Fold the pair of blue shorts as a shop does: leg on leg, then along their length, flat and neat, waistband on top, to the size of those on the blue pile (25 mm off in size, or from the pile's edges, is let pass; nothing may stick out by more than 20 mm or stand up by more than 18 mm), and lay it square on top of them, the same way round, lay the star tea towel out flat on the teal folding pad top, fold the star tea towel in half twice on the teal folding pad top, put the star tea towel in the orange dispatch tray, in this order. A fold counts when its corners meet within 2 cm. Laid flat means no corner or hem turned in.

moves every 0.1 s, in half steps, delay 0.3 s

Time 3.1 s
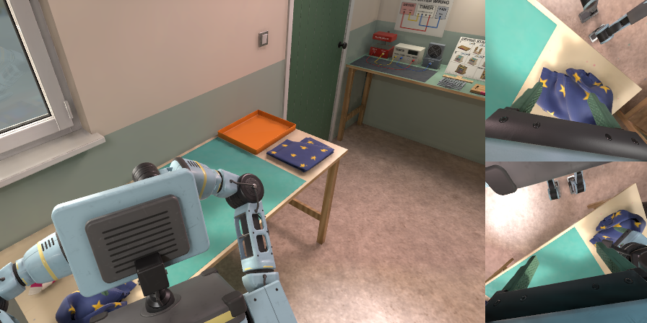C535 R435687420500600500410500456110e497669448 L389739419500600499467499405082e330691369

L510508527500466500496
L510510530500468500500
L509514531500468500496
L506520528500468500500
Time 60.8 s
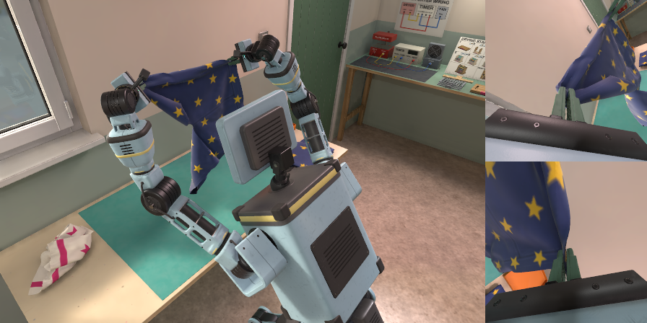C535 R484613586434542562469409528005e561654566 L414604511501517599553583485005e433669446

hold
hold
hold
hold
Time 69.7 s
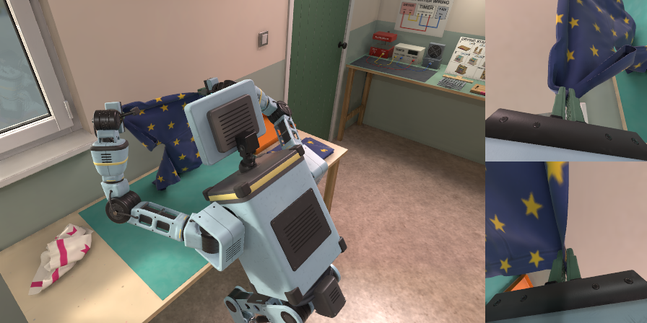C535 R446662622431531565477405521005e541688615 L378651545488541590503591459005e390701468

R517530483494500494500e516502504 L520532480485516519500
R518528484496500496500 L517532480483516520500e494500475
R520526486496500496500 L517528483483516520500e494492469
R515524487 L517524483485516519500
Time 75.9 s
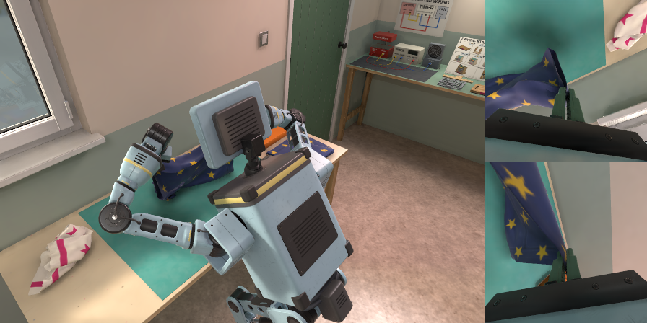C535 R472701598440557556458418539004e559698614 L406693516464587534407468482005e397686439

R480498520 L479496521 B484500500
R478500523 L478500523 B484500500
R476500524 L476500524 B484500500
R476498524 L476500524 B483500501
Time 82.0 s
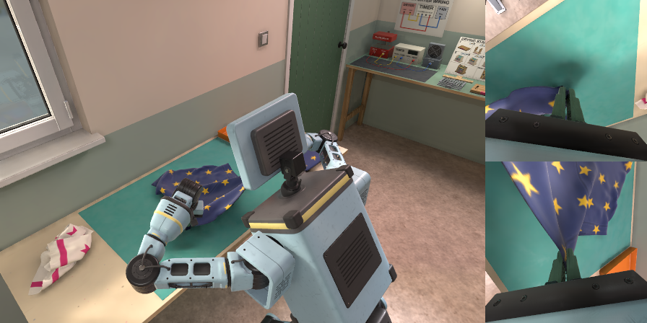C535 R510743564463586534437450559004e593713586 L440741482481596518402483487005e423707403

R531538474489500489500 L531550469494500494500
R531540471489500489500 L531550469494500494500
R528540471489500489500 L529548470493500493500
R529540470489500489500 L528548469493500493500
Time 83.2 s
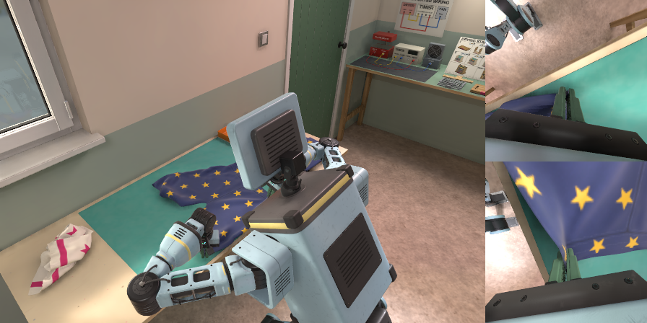C535 R527765548482597517429476566004e597722586 L457767466493600507401494488005e424719394

L500498500500500500500
hold
hold
hold
L500498500
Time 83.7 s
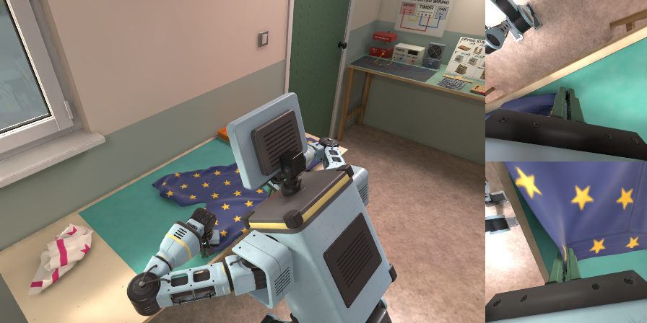C535 R527765548482597517429476566004e597722586 L457767465493600507401494487005e425719394

hold
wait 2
R500500500500500500535 L500502500500500500530
hold
hold
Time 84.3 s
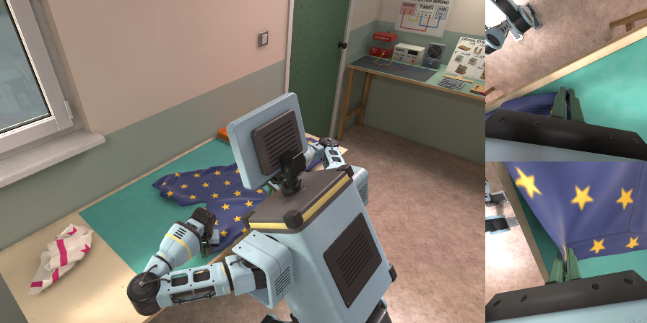C535 R527765548482597517429476566004e597722586 L457766465493600507401494487005e424718394

hold
hold
hold
R503496500499500499500 L500496500
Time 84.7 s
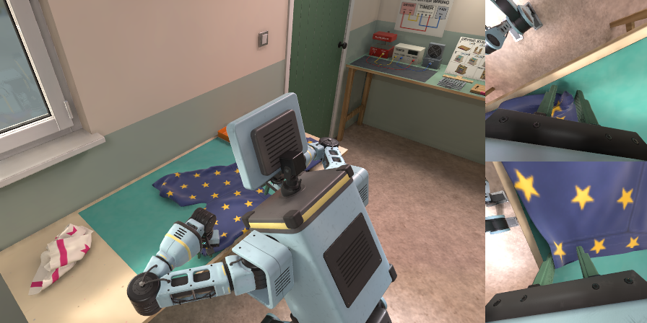C535 R527765548482597517429476566039e597722586 L457767465493600507401494487035e425719394

R503488500497500497505 L500490500499500499505
R506476497496500496500 L499478499
R507466496494500494504 L499468496500500500509
R511462494493500493500 L497462494
R513460496494500492503 L496458499500500500504
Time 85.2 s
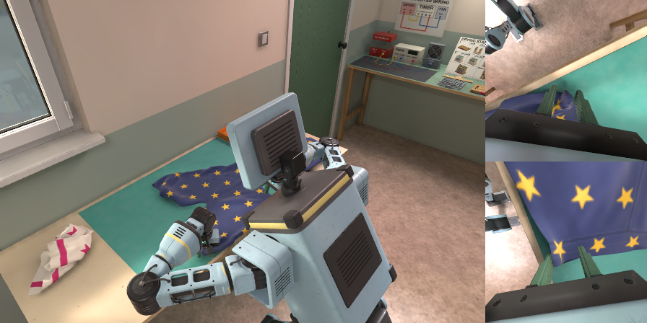C535 R527763548484597515429478567044e597721586 L457765465494600506401495488040e424718394

R506454503494492492500 L492454506499498499500
R499448510496484493504 L486448511499492499505
R490442518499478493500 L479440516500488500500
R487438524499472493503e492452500 L473434521500486500505
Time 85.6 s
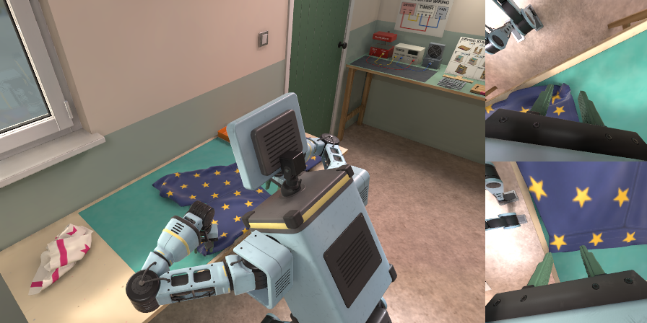C535 R530754547489599511427484567051e597718586 L456757465494600506401495487048e424715393

R488436527499468493500e503440500 L469434526500484500500
R493438530500468494503e506448497 L469436529499484499504e497462525
R493444533499470496500e508458494 L469442537501486499500e499454527
R495454537497472494500e506466494 L466452546501488499500e503454531
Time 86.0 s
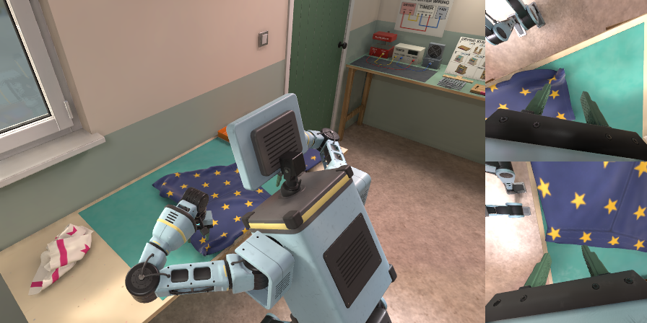C535 R528742552492599507416490553058e595711586 L451744469494600506402495479058e424710397

R495460542497472494500e506470494 L464462557500488500500
R493464547499470496505e506472494 L458466565500488500505e505466552
R495466548499470496500e506472494 L458466568501488501500e508462552
R498466545497472494500e503474494 L458464568501488501500e512456551
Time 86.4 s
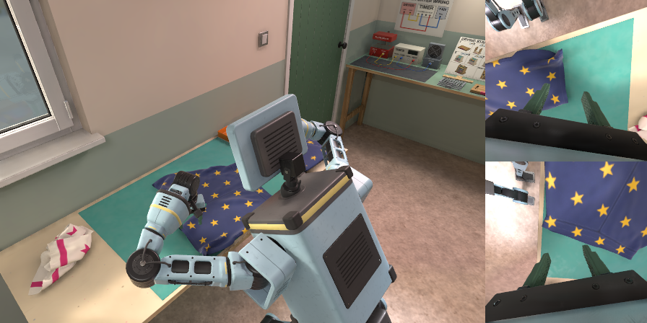C535 R526730559495600504406494533061e596701585 L444732477495600505405497469062e424702403

R496466544497472494500 L458462568503488500500
R495470542499472496503e493482496 L458466563503488500503
R497476534499478496500 L466474548501492501500
R500482523499486499500 L479482530501494501500
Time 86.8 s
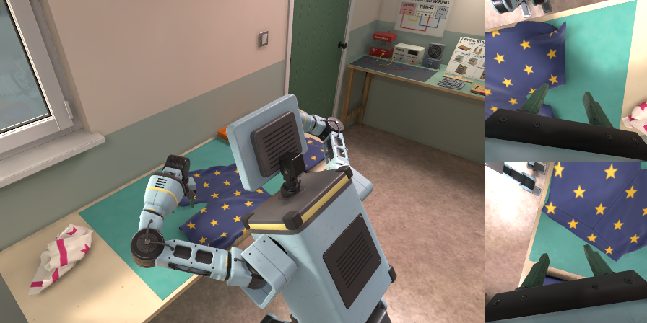C535 R525723569498600501401498512066e597695584 L435724492494600505408497460067e425693415

R500492511500492500500 L492490514
hold
hold
hold
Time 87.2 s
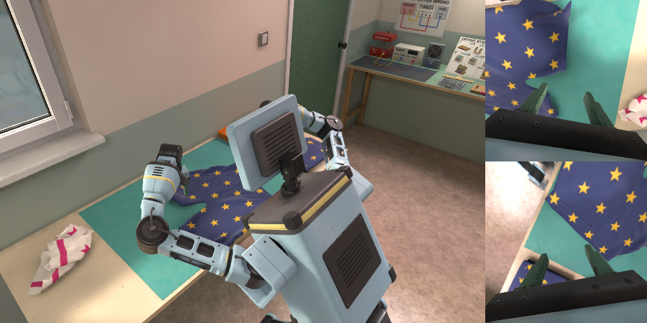C535 R525718575500600500400500497069e596692584 L429719501494600505411497455070e427690425

B504499498
B514496491
B528492483
L496504507 B542488475
B551485469
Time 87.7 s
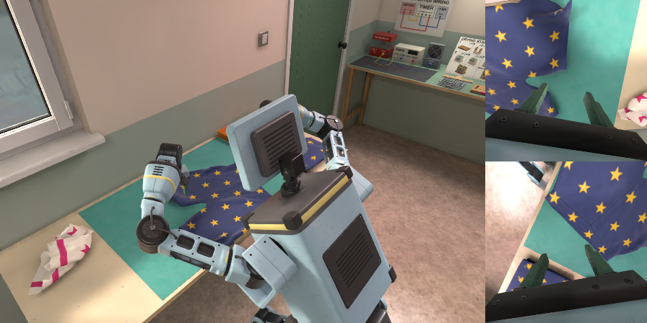C535 R525718576500600500400500497069e595692584 L429719501494600506411497455070e427690426

B555484466
B555484466
B549485470
B539488476
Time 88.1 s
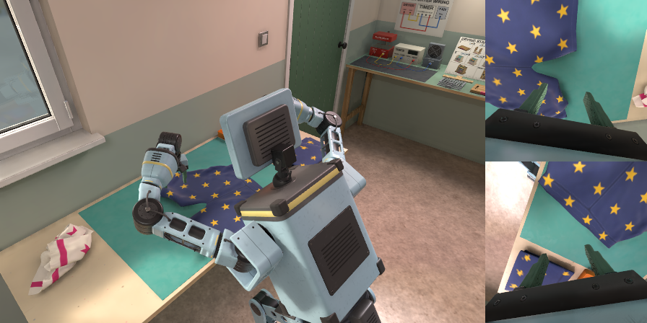C535 R525718593500600500400500504069e597692596 L424719525494600506408497461070e418690449

B526493484
L503496494500500500500 B512497492
hold
hold
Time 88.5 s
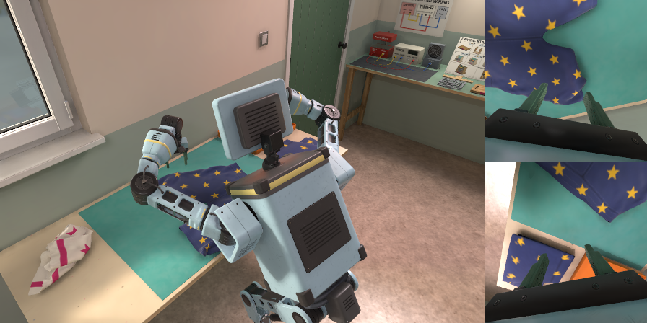C535 R528718616500600500401500513069e600692612 L421719557495600506405497469070e408690482

hold
hold
L499502501
hold
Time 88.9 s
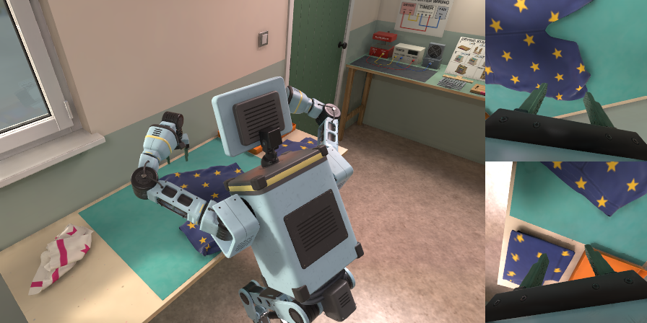C535 R529718618500600500401500514069e600692614 L421719561495600506404497471070e407690487

hold
R492504500 L493504504500494500500
R482510499500502500500 L486508509499488499500
R467516499500504500500 L476514516499480499500
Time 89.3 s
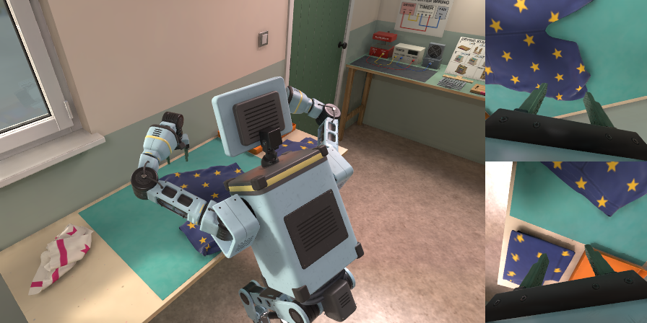C535 R529718618500600500401500514069e600692614 L421719561495600506404497471070e407690487

R458520500500504500500 L469518520499472499500
R452524500500504500500 L465522524499468496500
R452524498500506500500 L462524524499468496500
R452524498500506500500 L463524523499468499500
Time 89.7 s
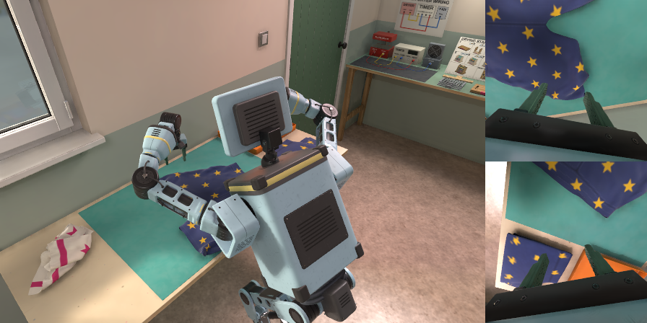C535 R524720618500600500401500516069e597693614 L418721563495600505408498460070e407690488

R450524499500506500500 L462524522499468499500
R452524498500504500500 L462524522500468497500
R450524499500504500500 L462524522500468497500
R450524499501506501500 L463524523499468499500
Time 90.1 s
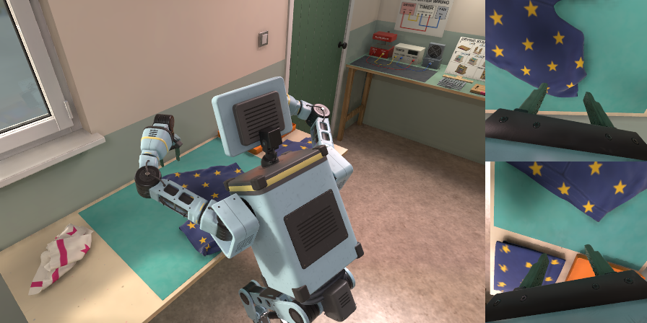C535 R513726617500600500402500520069e588693616 L410726568497600502420499439070e408693492

R450524499501506501500e459500499 L465524524499468499500e514502528
R452524498500504500500 L463524523499468499500
R455524498500504500500 L465522519499468499500
R462532496 L470530516499468499500
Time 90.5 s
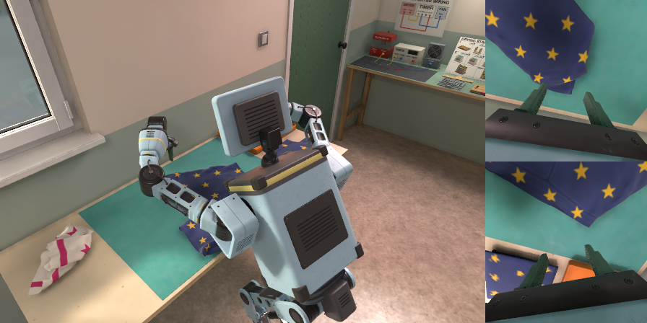C535 R503731617500600500403500524069e579695616 L402731573499600501437500422070e410695497

R469536497 L476534513500468500500
R473540502 L479538510500468500500
R473540504 L479540510501468501500
R475542503 L479540510501468501500
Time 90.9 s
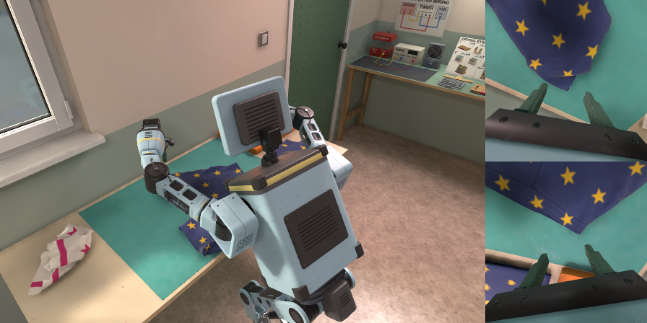C535 R494737616501600500403501526069e570696615 L395737577500600499458500409070e413697503

R476542502 L480538509500468500500
R476540499 L480538509500468500500
R475536497 L482540507500468500500
R480530497 L486532506501476501500
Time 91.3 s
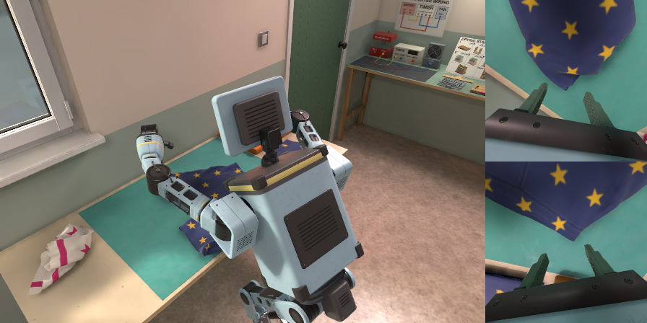C535 R488746617500600500403500526069e565700615 L390745579500600500481500402070e414701506

R487520499 L492522503500484500500
L496508501500492500500
R500502500
L500500500
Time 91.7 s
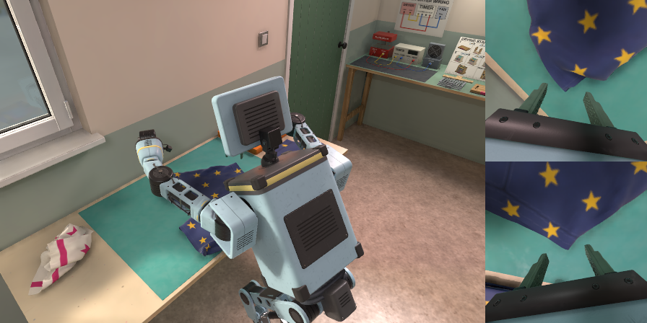C535 R483753616501600500403501526069e560704615 L387753580500600500501500400070e415705509

hold
hold
L501496493500506500500
L506490483500512500505
L507482470500522500500e473484459
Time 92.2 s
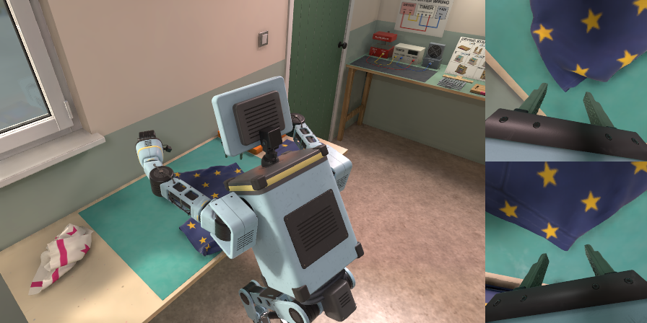C535 R483754616500600500403500526069e560704615 L386754580500600500503500400070e416706510

Re500496500 L510478459500530500500
L510474456500534500500
L508472458500534500500
L510472459500534500500
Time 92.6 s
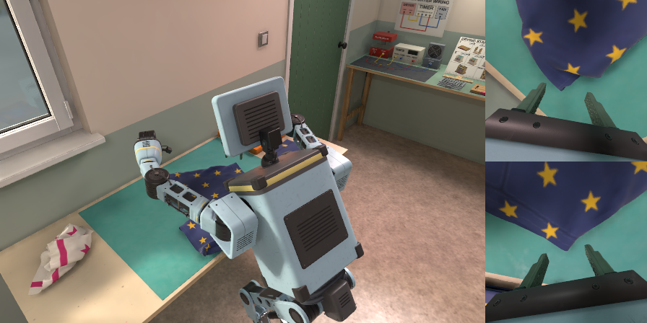C535 R483754616500600500403500526069e560705615 L387751576500600500491500400075e412704504

L510472459499534499504
L510472459499534499500
L510474459499534499500
L508476458501534499500
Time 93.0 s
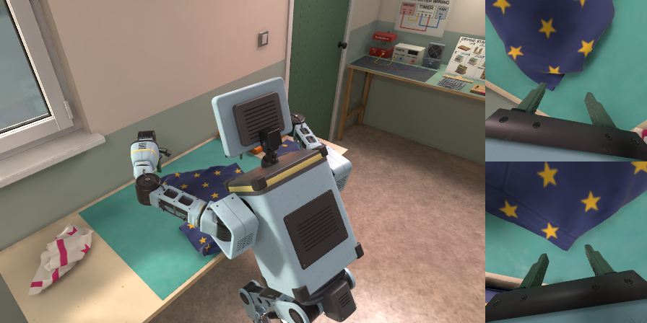C535 R483754616500600500403500526069e560704615 L390745567499600500466500406075e407702493

L510478456500534500500
L510476456500534500500e490486459
L510474459499534499504
L511472457499534499500
